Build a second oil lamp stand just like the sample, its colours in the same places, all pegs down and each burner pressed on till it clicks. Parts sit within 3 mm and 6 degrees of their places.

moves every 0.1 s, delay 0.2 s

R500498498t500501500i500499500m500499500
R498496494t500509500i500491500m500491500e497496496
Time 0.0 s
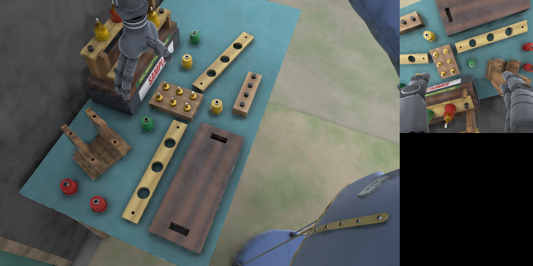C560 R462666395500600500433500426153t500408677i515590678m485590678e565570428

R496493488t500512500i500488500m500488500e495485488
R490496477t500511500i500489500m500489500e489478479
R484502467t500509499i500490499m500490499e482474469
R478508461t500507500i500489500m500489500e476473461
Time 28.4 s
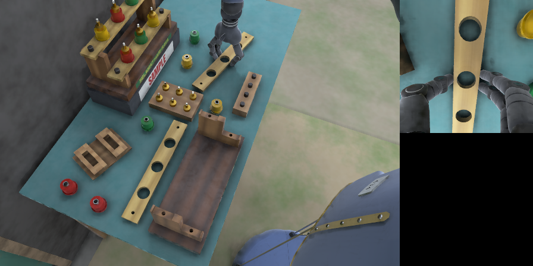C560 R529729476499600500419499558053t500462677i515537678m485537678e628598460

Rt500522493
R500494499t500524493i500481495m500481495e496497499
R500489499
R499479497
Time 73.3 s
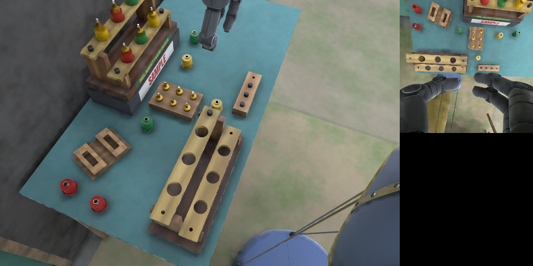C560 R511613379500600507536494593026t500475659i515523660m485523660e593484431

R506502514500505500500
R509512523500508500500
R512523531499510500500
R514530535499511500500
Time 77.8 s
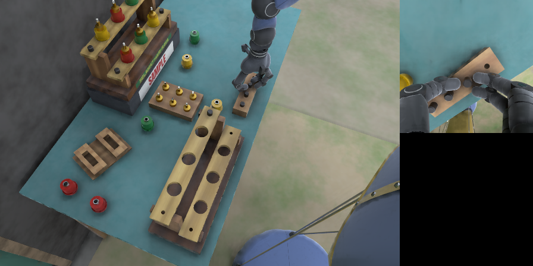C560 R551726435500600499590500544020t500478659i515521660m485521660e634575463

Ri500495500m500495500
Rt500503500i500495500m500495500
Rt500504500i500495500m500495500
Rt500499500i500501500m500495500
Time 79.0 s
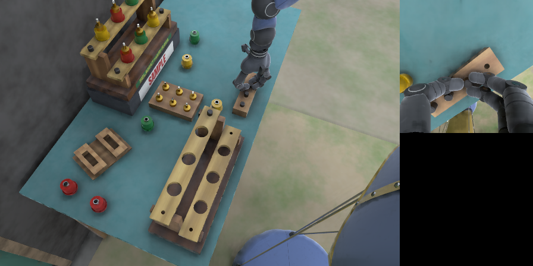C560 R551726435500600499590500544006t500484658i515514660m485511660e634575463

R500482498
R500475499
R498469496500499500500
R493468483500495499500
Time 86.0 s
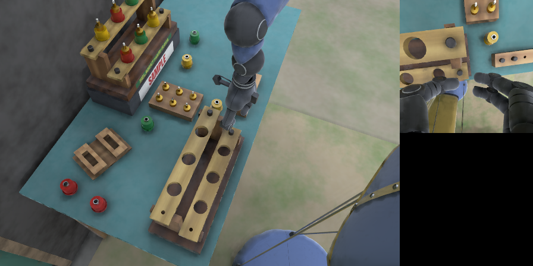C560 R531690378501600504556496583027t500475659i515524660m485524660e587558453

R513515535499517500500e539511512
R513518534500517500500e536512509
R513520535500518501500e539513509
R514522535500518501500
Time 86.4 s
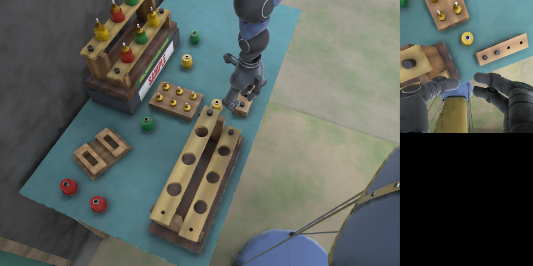C560 R537693394503600501575497566027t500475659i515524660m485524660e604560459

R514521534500517501500
R514525536500517501500
R513529534500516501500
R510528524500512501500
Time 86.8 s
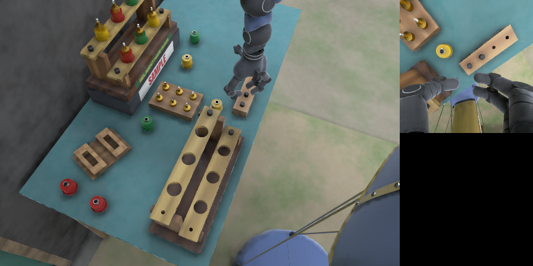C560 R542703410502600499590498543027t500475659i515524660m485524660e619565462

R506523513501508501500e510514500
R502514505501504501500e504507500
R500507500
R500502499
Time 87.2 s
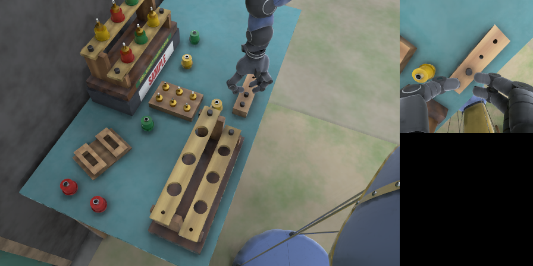C560 R546715422501600498597499525027t500475659i515524660m485524660e628573463

R501500499
hold
hold
hold
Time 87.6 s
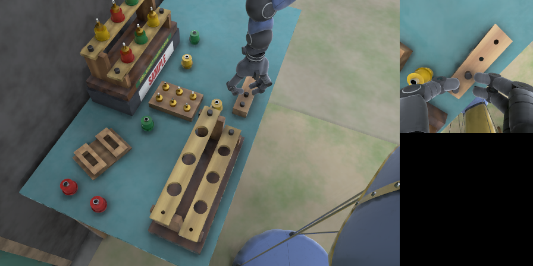C560 R547718422501600499597500524027t500475659i515524660m485524660e628574463

R500506499
R501513500
R502514501
R501510500
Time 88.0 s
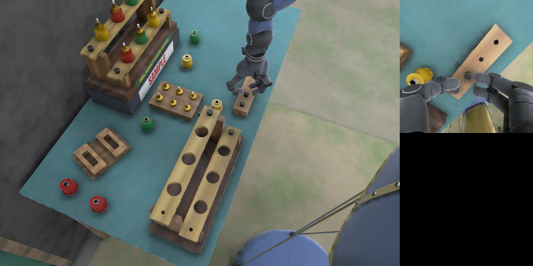C560 R547719422501600499597500524027t500475659i515524660m485524660e628574463

R501507498
R500504498
R500501499
R500499499
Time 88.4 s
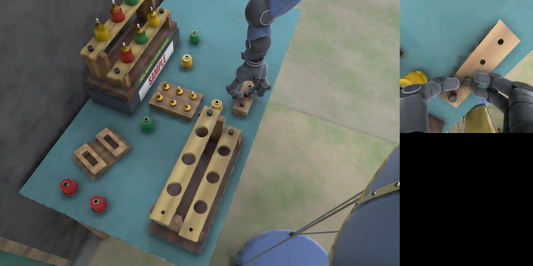C560 R547725423501600499597500525027t500475659i515524660m485524660e627578462

hold
hold
Rt500506500i500495500m500495500
hold
Ri500495500m500495500
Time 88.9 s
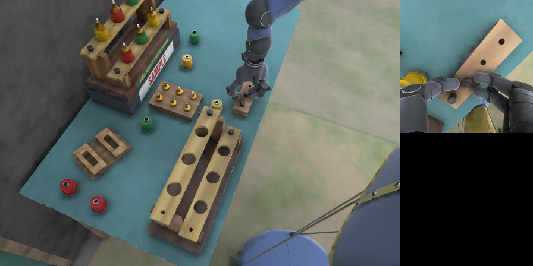C560 R547726423500600499597500524026t500475659i515524660m485524660e627578462

Rt500503500i500495500m500495500
Rt500502500i500495500m500495500
Rt500502500i500495500m500495500
Rt500503500i500495500m500495500
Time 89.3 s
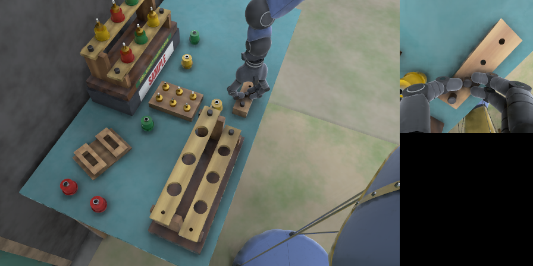C560 R547726423500600499597500524015t500481658i515518660m485518660e627578462

R500497499t500504500i500495500m500495500
R500496499t500499500i500501500m500495500
R500492499t500498500m500495500
R500485498t500501499i500498499m500500499
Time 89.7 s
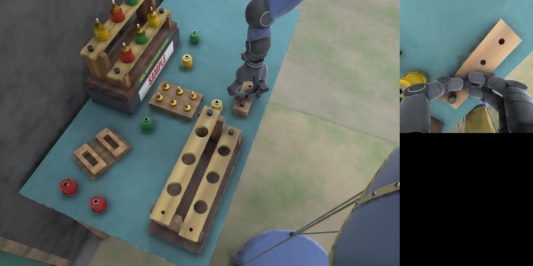C560 R547725423500600499597500524008t500483659i515514661m485513660e627578462

R500478498t500504499i500496499m500500499
R500471499m500500499
R498463495500499500500t500504498e505480502
R495454488500497500500i500496498m500498499e501474502
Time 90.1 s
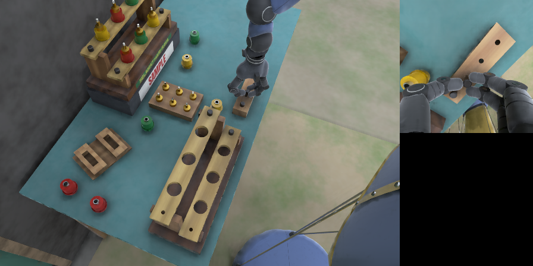C560 R547720423500600499597500524007t500483659i515514660m485510660e629575463

R491454478500495499500i500495498e491475501
R487459466500493499500m500497499
R483468457500492499500t500503498i500495497
R481477453500491498500t500504498i500495497
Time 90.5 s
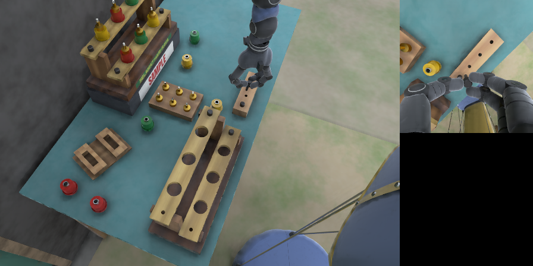C560 R545703418500600499596501529005t500484658i515514661m485510659e629565463

R480483451500490498500e452494492
R481487449500490499500e449495489
R480490448500489499500
R480493448500489499500
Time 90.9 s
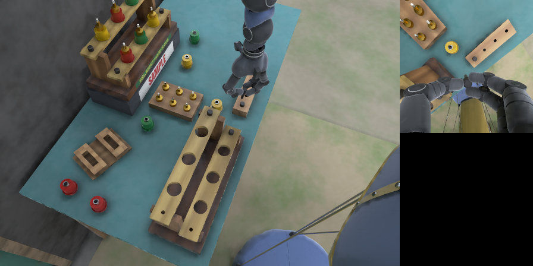C560 R538692399501600500591499541005t500484658i515513660m485509659e611560461

R480495447500489499500
R480496447500490499500e445504478
R481498448500490500500e448502476
R480499447500489500500e448505473
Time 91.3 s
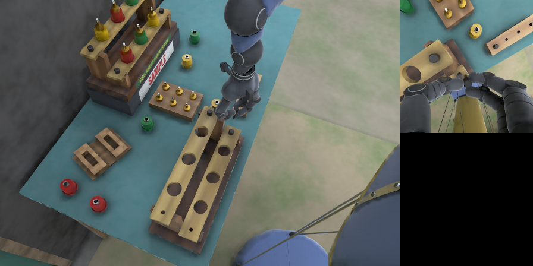C560 R530689376502600501583498556005t500484658i515513660m485509659e587560453

R480500447500489500500
R480500447500489500500
R481500447500489500500
R480500447501490500500
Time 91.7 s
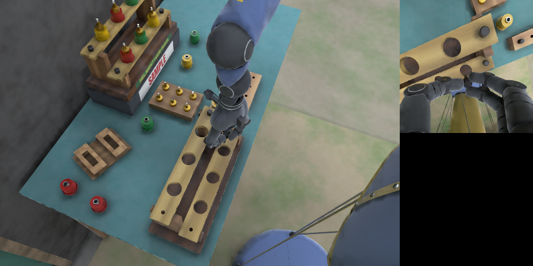C560 R521689354503600502573497568005t500484658i515513660m485509659e563562440

R480500448501490500500e454505458
R481500448500489500500e459503459
R480500448500489500500t500504499i500494497m500499500
R481501449500490500500
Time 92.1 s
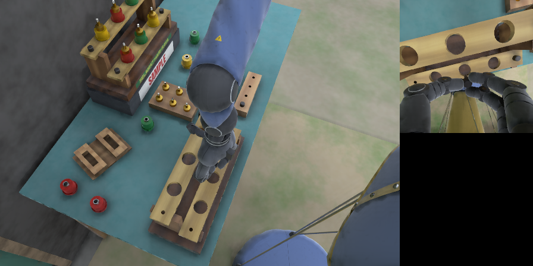C560 R513690331503600503561495579005t500484658i515513660m485509659e540564422

R481500448500490500500
R481500448501490500500
R482503453501490500500e470496452
R486508463500492501500e475485457
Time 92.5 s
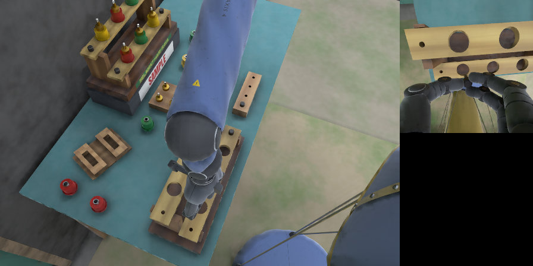C560 R505691309503600504547495588005t500484658i515513661m485509660e524566402

R492510478500496501500e485490474
R497509491e494502491
R500505500e500507503
R501501502
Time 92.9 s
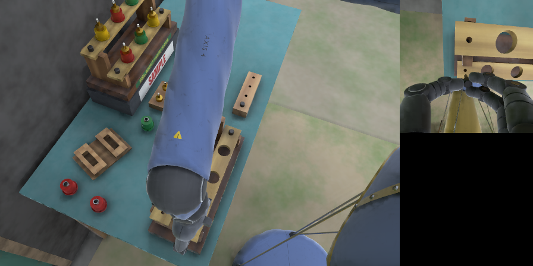C560 R498694293503600506537493593005t500484658i515513661m485509660e513563383

hold
R501499499
hold
hold
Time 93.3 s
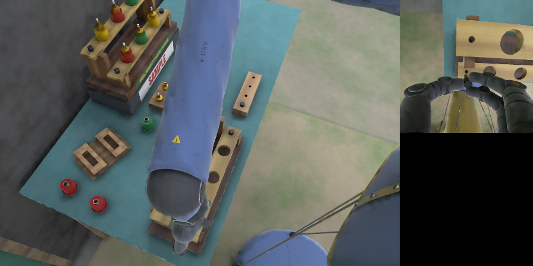C560 R498696293503600506537494593005t500484658i515513661m485509660e513564383

hold
R500506500503499499500i500493496m500499500
R500512501506499498500
R500511499
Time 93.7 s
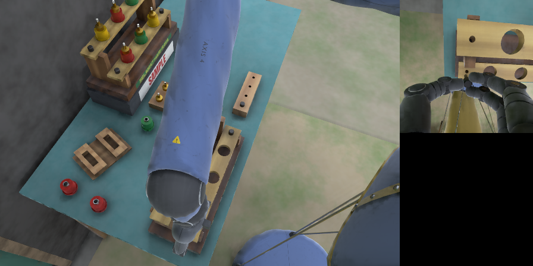C560 R498696293502600505537494593005t500484658i515513661m485509660e513564383

R500508499t500502499i500494496m500501500
R501505500
R501504500
R501504499i500495497
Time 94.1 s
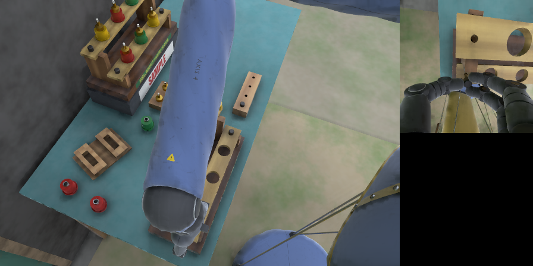C560 R498702293504599511536488593005t500484658i515513661m485509660e511567377

R501503499
R500502499
hold
hold
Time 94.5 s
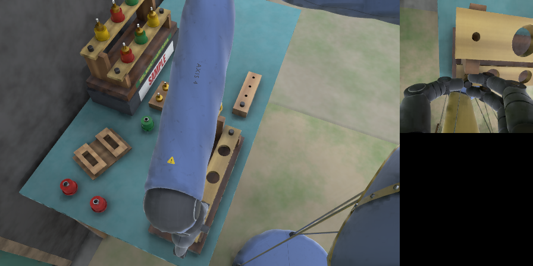C560 R498704293504599511536489593005t500484659i515512659m485510660e511568377

R501498500
hold
hold
hold
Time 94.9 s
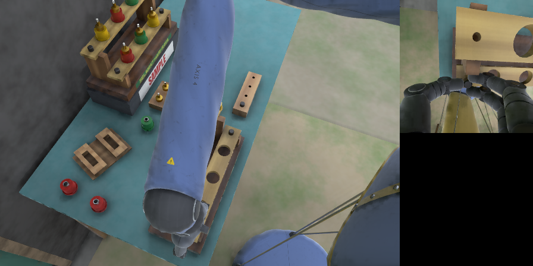C560 R498704293504599511536489593005t500484659i515512659m485510660e511569377

R501499500m500498500
hold
hold
hold
R501502499
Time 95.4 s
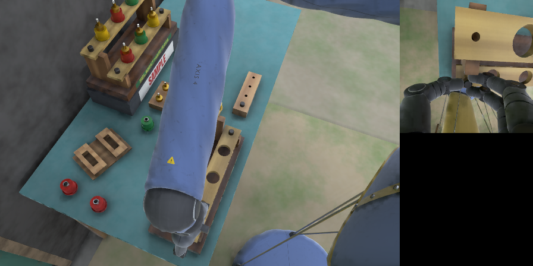C560 R498704293504599511536489593005t500484659i515512659m485510660e511569377

R501506499t500503499i500496499
R501509499
R501510499m500498499
R501507499
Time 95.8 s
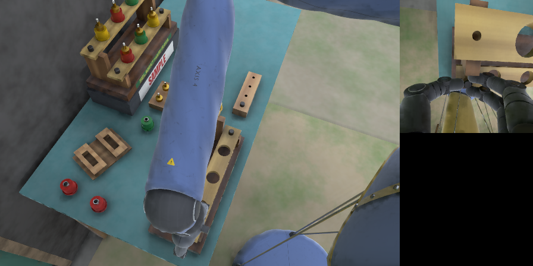C560 R498706293504599511536489593005t500484659i515512659m485510660e511570377

R501503500
hold
Ri500496498
R501499499t500504498
